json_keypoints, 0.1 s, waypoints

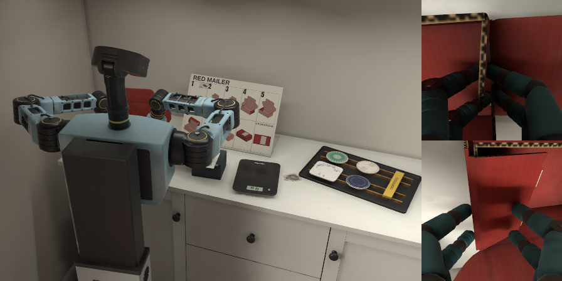R 523 44 76, 29 25 -92, -13 97 22, 44, tips 19 -29 131, 19 30 131, -19 29 131, -19 -29 131. L 498 254 16, 2 1 -100, -1 100 1, 0, tips 18 -1 127, 19 -14 128, -19 -5 129, -19 8 130. Base. Camera -1089 -471 1056, 85 14 -51, 17 -99 1
{"right": {"points": [487.5, 14.3, 186.7, 526.7, 13.6, 68.9, 518.6, 75.0, 83.0], "thumb": [18.7, -29.4, 130.5], "index": [18.6, 30.4, 130.9], "middle": [-18.6, 29.0, 130.7], "ring": [-18.6, -29.5, 131.2]}, "left": {"points": [495.7, 252.6, 135.9, 498.3, 263.5, 16.0, 498.5, 243.5, 15.9], "thumb": [18.1, -0.9, 126.5], "index": [18.6, -14.1, 127.8], "middle": [-18.6, -4.6, 128.6], "ring": [-18.6, 7.7, 129.5]}, "base": [0.0, 0.0, 0.000]}

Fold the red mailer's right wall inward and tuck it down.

{"right": {"points": [479.3, 37.9, 179.1, 531.0, 22.2, 69.0, 525.5, 72.5, 70.9], "thumb": [18.7, -24.4, 130.5], "index": [18.6, 21.4, 129.9], "middle": [-18.6, 21.0, 129.7], "ring": [-18.6, -20.5, 130.2]}, "left": {"points": [495.4, 254.4, 126.0, 496.0, 265.2, 6.0, 496.2, 245.2, 5.9], "thumb": [18.1, -15.2, 117.2], "index": [18.6, 1.7, 121.4], "middle": [-18.6, 23.1, 110.3], "ring": [-18.6, -23.5, 110.0]}, "base": [-0.1, 0.1, 0.000]}
